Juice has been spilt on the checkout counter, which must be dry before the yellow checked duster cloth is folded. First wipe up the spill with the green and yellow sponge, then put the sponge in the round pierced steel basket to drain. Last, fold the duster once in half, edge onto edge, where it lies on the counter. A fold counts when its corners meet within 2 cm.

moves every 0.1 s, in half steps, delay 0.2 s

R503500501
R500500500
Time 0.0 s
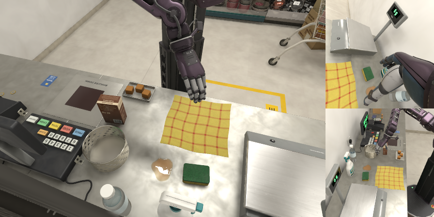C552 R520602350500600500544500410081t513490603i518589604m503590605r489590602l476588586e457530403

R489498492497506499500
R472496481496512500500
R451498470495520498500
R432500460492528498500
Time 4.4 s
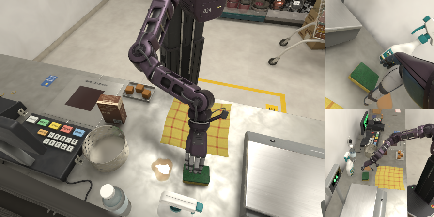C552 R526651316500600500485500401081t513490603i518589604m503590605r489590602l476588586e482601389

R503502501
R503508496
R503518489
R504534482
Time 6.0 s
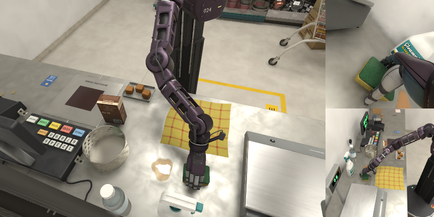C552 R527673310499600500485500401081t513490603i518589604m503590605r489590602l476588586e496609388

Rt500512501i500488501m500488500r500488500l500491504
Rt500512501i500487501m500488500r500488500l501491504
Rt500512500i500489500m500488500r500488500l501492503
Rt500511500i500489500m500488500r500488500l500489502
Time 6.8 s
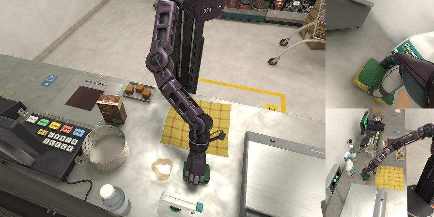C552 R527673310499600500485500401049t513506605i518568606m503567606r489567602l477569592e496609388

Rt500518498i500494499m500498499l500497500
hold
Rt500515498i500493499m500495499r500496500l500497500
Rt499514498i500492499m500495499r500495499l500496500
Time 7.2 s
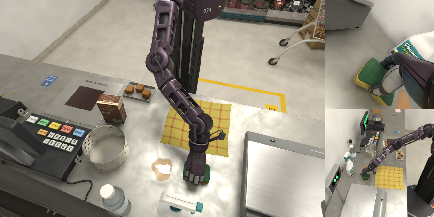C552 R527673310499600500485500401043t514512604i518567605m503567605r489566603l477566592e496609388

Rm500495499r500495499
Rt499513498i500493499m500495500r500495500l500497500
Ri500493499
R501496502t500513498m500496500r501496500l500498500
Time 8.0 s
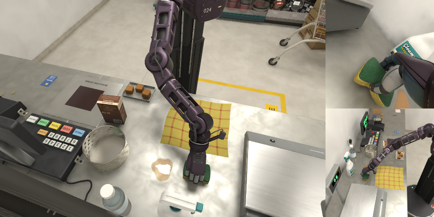C552 R526669310499600500485500401034t515516604i517563605m503562605r489561602l476561592e494608388

R421478543t499513497i500493499m500496499l501498500e404476530
R409494550t499512498r501496500
R412504548t499511498m501497500
R426510543t499509499i500495500
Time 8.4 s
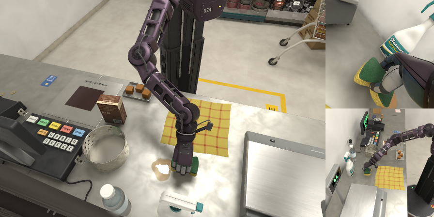C552 R511666318500600499484499401033t515516604i517562605m503561605r489560603l477560592e475604394

R448522531t499508499i500496500l500498500
R470532516t498507499m500498500r500496499
R486534508t498507499i500496500
R497528504t498506499i500497500
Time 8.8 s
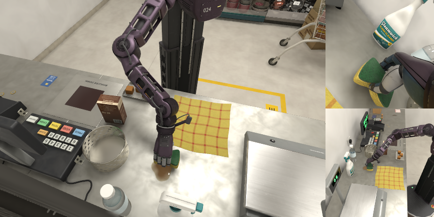C552 R499670324500600500484500401035t515514605i517563605m504561605r490559603l477558592e466602400

R501516502t498506499
Rt498506499i500497499
Rt499510499i500495499
Rt499516498i500493499m500496499
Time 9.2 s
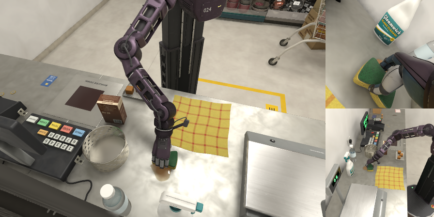C552 R498674324500600499484500401039t514511605i517563606m504561605r489559603l477558592e467603400

Rt499519497i500491499
R501502493t499519497m500496499
R499502482500498500500t499516497
R498502467t499512498i500496499m500498499
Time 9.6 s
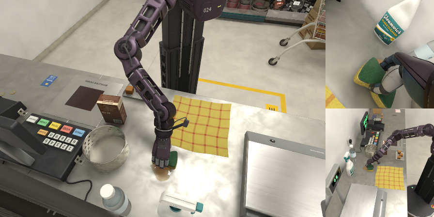C552 R498674323500600500484500401033t515515604i517560605m503560605r489558602l477558592e467604400

R496502455t498509499i500497499m500499500
R493502447t498507499i500498499
R494502444500500500500t498507499i500498500
R494502444t498507499m500499500
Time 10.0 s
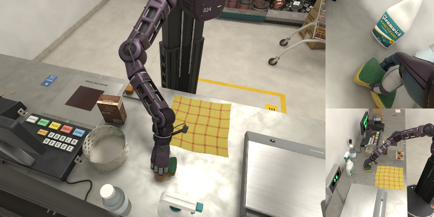C552 R496674313500600500485500401036t514512605i517562605m503560605r489558602l477558592e474605396

R490502448t499510499
R476502465t499514498i500495499m500498499
R465502485t499517498i500493499m500497499
R469502515t499517498
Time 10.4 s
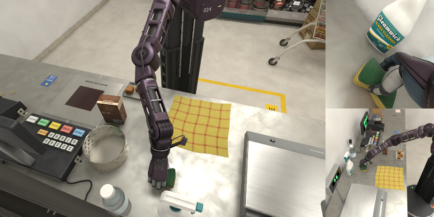C552 R494674305501600500485500401038t515511605i517562605m503560605r489558602l477558592e486605389

R481502540t499516498
R496500555t498513498i500495499
R506500561t498509499i500496499m500498500e436490533
R512502560t498507499i501497499m500499500
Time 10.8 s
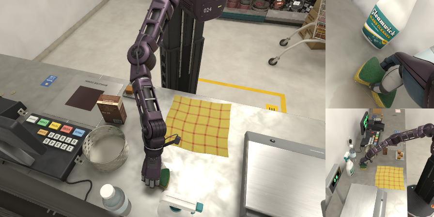C552 R489674312500600500485500401032t515516605i517562605m503560605r489558602l477558592e476604394

R512502560t498505499i501497500
R511500558t498505499
R509502554i500497500m500499500
R507502542t498508499i500496499
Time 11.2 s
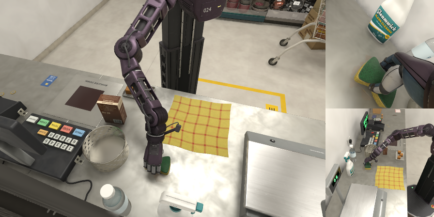C552 R491674322500600499485499401037t515513605i518563606m503561605r489558602l477558592e466602400

R505502527t498512499i500494499m500497499
R503502514503498501500t499514498i500493499
Rt499516498i500492499m500496499
hold
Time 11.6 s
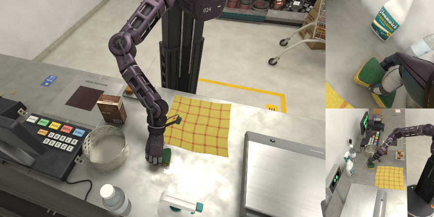C552 R492674328500600500486500401035t515514605i518562605m503560605r489558602l477558592e462601403

Rt499512498i500494499
R502500504t498508499i500496500m500498500
R502490504t498506499i500497500m500499500
R502474504500502500500t498505500i500497500
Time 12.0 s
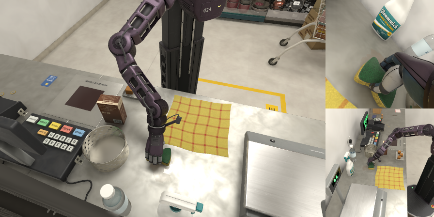C552 R492674328500600501486501401034t515514605i518562606m503560605r489558602l477558592e462600403

R495448503497504499500i500497499
R486426503498504501500t498507499
R473408505500506500500m501499500
R460404506500508500500t499512498i500495499m501498499
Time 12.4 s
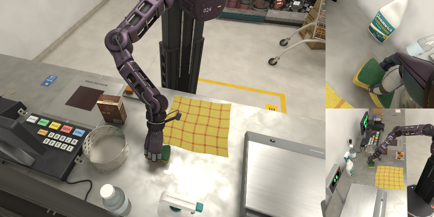C552 R490664328500600500484500401039t514510605i518563605m503561605r489558602l477558592e458595404

R441414509500510500500t499518498i500493499m500497499
R423434510502510499500t499520497i500491499m500496499
R408462512502508499500t499519497m500496499
R398486513500508500500t499515497i500494499
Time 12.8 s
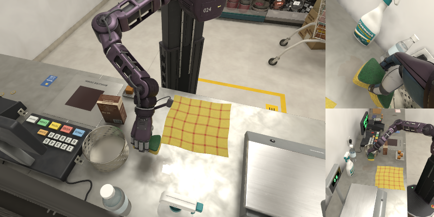C552 R475646330500600500476500403033t515515605i518561605m503560605r489558602l477558592e450580408

R393500513500508500500t499511498i500495499m500497499r500496500l500498500
R397502511500508500500t498508499i500496500m500498500
R407502510499508503500t498507499i500497500
R423502510499508503500t498506499m500499500
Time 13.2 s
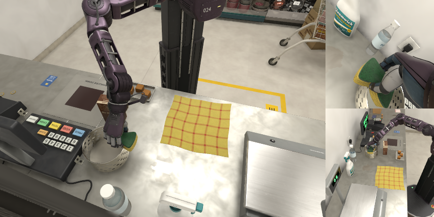C552 R453646332501600500471500404034t515514605i518562606m503560605r489557603l477557592e445570413

R445500507i500497499
R466498505500502500500t498507499
hold
R499500503i500497500
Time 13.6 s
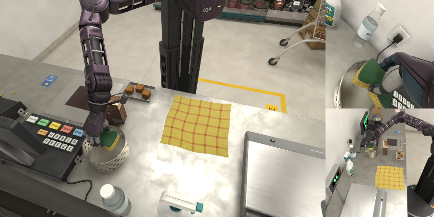C552 R442646333500600500468500405038t514511605i517562606m503560606r489557603l477557592e444568414

Rt499510499i500496499
Rt499513499i500495499m500497499
hold
Ri500495499
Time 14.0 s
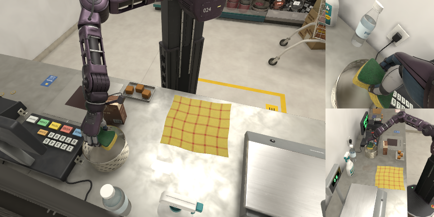C552 R441646334500600500468500405037t514511605i517562605m503560605r489557603l477557592e444568414

R504500500
R506502499t499510499i500496500m500498500
Rt499509499
R504498503t498508499i500497500
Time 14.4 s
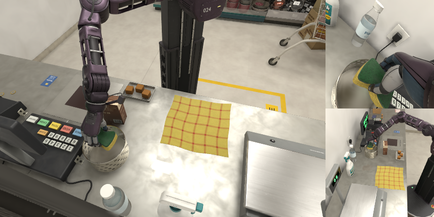C552 R442646333500600500468500405036t514512605i517562605m503560605r489557603l477557592e444568414

Rm500498499
Rt498507499
hold
R501506502
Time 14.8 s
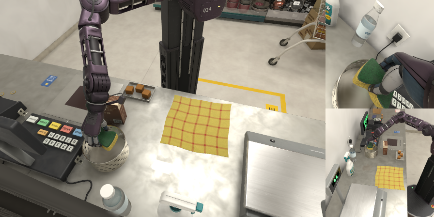C552 R442646334500600500468500405038t514511605i517563606m503560605r489557603l477557592e444568414

R501514502t499512499i500495499
R500532504t499515499i500494499m501497500
R498552505t499517498i500493499
R500568504t499515498i500494499
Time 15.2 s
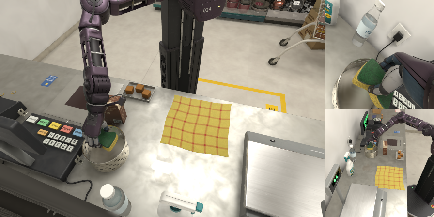C552 R442651334500600500468500405037t514512605i517562606m503560606r489557603l477557592e445570413

R503572501t499512498i500495499m500498499
R503568501t498509499i500497499
R503554501t498508499
R504538503t498507499m500499500
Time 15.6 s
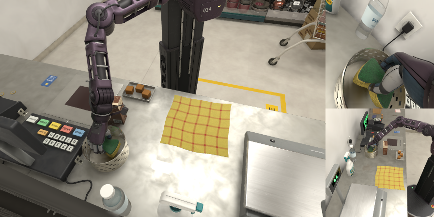C552 R441665334500600500468500405035t515513605i517562605m503560605r489557603l477557592e448581411

R502526504i500497500
R501516502t498508499
Rt498510499
Rt499511499i500495499m500498499
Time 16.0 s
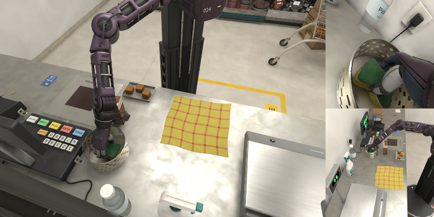C552 R441671334500600500468500405038t514511605i517563606m503560606r489557603l477557592e450587410

hold
hold
Rt499512499
Rt499513498i500495499m500497499
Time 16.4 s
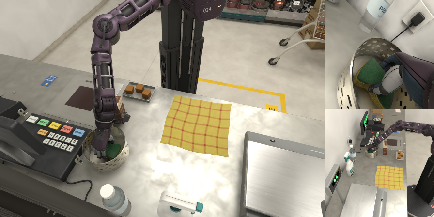C552 R441672334500600500468500405038t514511605i517562605m503560605r489557603l477557592e450587410

Rt499513498
hold
Rm500498500
Rt498510499
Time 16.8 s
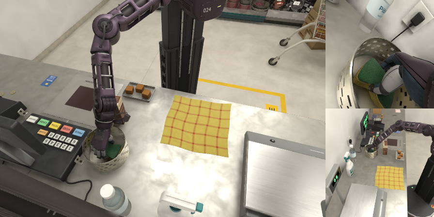C552 R441672334500600500468500405035t515513605i517562605m503560605r489557603l477557592e450587410

Ri500496500
Rt498508499i500497500m500499500r500498499
Rt498502501i501503501m500505501r500505500l500507501
R501498502t498491501i501513501m500515501r500514501l499518500
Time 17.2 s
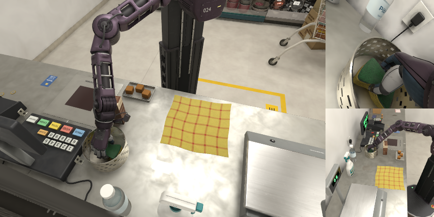C552 R441672334500600500468500405038t515512605i517563606m503561606r489558603l477557592e450587410

Rt498486500i500518500m500519500r501523499l498523497
Rt499489498i500516498m501517498r501520498l500515496
Rt499492498i500509498m501509498r501514498l501509496
Rt500497499i500503499m500503499r500504499
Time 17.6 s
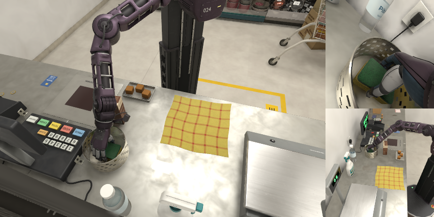C552 R441671334500600500468500405069t513498605i518580606m503580606r490580603l475579590e450587410

R504498503
Rt500501500i500499500
Rr500499500
hold
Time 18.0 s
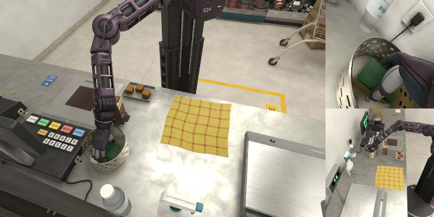C552 R441671334500600500468500405075t513496604i518583605m503583605r490584602l476583588e450587410

hold
R504490503e502488495
R504474503e502474495
R503460501e502462499
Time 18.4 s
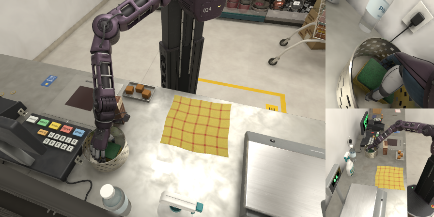C552 R441671334500600500468500405074t512496604i518582605m503583605r490583602l476583588e450586410

R502450504e500456500
R502444504e498450501
R504448503e498452501
R504456503e500460500
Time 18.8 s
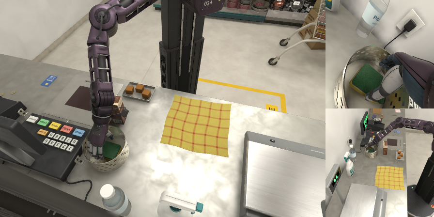C552 R441659334500600500468500405074t512496604i518582605m503583605r490583602l476583588e449576410

R504458503e500460500
R504460503e502462499
R503458501e502462499
R501458502e502462499
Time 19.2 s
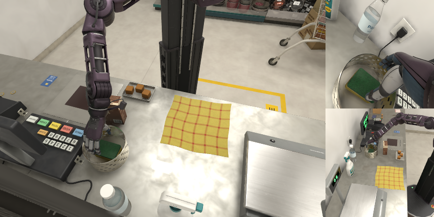C552 R441650334500600500468500405074t512496604i518582605m503583605r490583602l476583588e449567410

R502464504e504466498
R504474503e505476497
Re504490500
hold
